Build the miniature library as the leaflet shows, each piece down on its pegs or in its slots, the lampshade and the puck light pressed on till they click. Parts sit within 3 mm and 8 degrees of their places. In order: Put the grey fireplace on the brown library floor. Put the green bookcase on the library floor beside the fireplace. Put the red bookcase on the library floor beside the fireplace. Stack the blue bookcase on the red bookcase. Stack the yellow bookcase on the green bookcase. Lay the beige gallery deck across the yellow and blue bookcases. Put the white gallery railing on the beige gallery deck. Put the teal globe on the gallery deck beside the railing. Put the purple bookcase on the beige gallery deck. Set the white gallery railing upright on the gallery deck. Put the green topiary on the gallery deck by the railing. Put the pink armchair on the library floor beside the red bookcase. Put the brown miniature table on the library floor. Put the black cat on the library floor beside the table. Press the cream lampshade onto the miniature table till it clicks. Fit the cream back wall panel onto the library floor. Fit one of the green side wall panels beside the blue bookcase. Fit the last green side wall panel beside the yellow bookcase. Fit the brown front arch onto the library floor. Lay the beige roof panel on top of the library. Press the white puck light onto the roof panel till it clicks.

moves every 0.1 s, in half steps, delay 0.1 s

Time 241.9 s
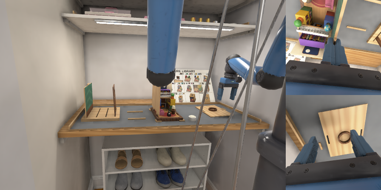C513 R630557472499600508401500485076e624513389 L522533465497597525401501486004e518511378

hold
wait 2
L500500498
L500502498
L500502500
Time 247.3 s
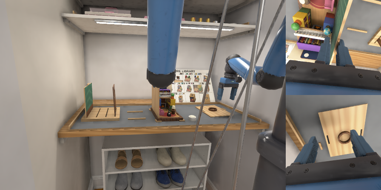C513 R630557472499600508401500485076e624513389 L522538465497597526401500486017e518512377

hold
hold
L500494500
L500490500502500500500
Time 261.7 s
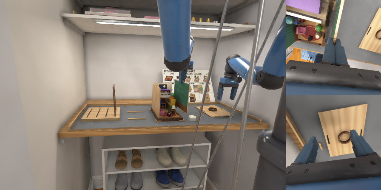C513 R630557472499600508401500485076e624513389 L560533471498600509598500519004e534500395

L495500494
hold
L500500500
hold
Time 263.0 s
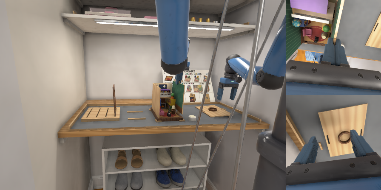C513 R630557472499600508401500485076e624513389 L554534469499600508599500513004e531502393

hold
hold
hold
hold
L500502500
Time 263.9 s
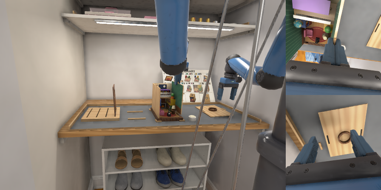C513 R630557472499600508401500485076e624513389 L553535469499600509599500513004e531502392

L500502500
L500502500
L500502498
L500502500
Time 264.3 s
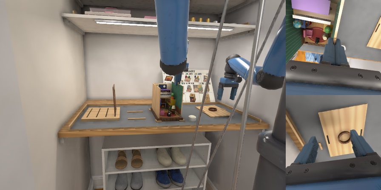C513 R630557472499600508401500485076e624513389 L553536469499600509599500513004e531502392

L500502500
L500502500
L500504500
hold
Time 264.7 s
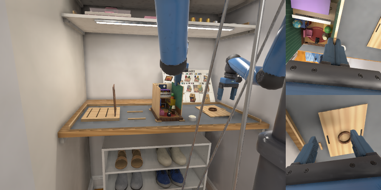C513 R630557472499600508401500485076e624513389 L554536469499600509599500513004e531503392

hold
L500500500500500500500
L500502500
L500502500
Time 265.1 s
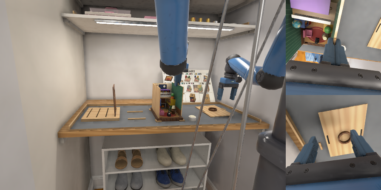C513 R630557472499600508401500485076e624513389 L553537469499600509599500513004e531503392

L500502500
hold
L500502500
L500502500
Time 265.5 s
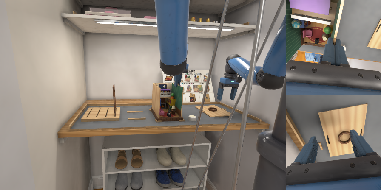C513 R630557472499600508401500485076e624513389 L554537469499600509599500513004e530503392

L500502500
L500502500
L500502500
L500502500
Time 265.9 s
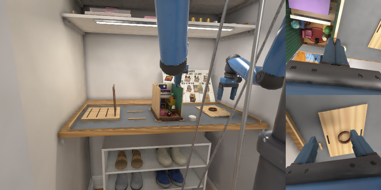C513 R630557472499600508401500485076e624513389 L554538469499600508599500513004e530503391

L500502500
L500502500500500500500
hold
L500504500
hold
L500502500
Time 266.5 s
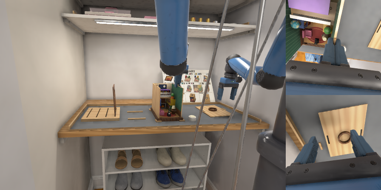C513 R630557472499600508401500485076e624513389 L554538469499600509599500513004e530503391

hold
hold
L500502500500500500515
L500502500500500500513
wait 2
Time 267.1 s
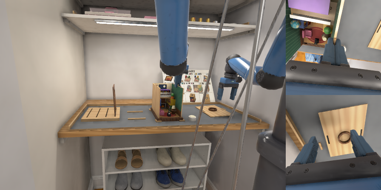C513 R630557472499600508401500485076e624513389 L554539469499600509599500513008e530503391

hold
hold
hold
hold
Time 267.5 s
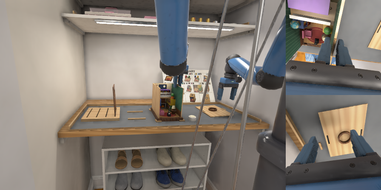C513 R630557473499600508401500485076e624513389 L554539469499600509599500513017e530503391

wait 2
L498494500
L498488500
L500482500
L500478498
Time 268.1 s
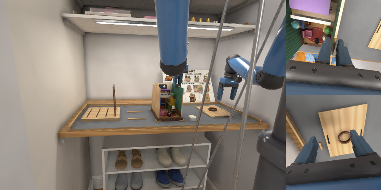C513 R630557472499600508401500485076e624513389 L553538469499600509599500513017e530503391

L500478498
L500478500
L496480504
L489484511498496500500
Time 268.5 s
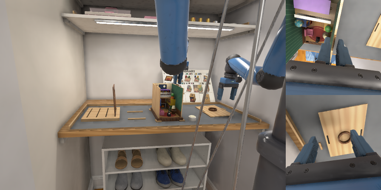C513 R630557472499600508401500485076e624513389 L553533469499600509599500513017e531502393

L483492512496486498500
L477498511496478496500
L473500513496470496500
L471498513496466496500
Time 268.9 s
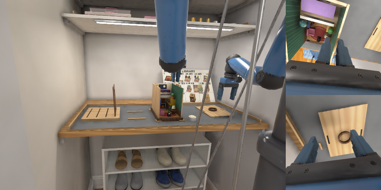C513 R630557472499600508401500485076e624513389 L549531472500600506597499526017e529500397

L469496513493464495500
L471498511493464495500
L471498513496464496500
L469498513494466497500
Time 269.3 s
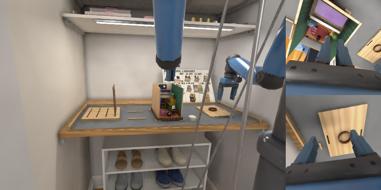C513 R630557472499600508401500485076e624513389 L543530475502600502587497549017e527498399

L469498513494466497500
L471498511496464496504
L469498511496464496500
L469498511493466495500
